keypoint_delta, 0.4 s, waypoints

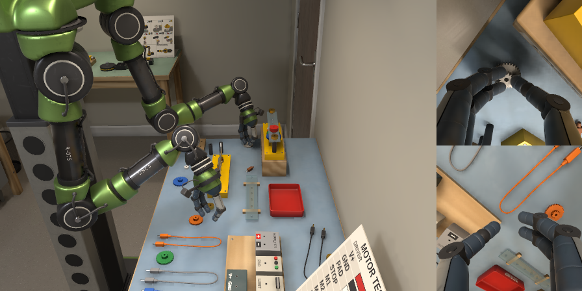R -63 735 850, 0 100 -1, -72 1 70, 24, tips 0 -21 146, 12 20 146, -12 20 146. L 87 828 1410, 0 100 0, 55 0 -83, 5, tips 0 10 145, 12 -12 146, -12 -11 147. Base. Camera 851, -3 51 86, 100 5 0

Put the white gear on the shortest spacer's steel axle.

R500500500503500497497500503t500500500i500500500m500501500 L499496501498501504504501496t500491497i500507497m500509497 B500500500
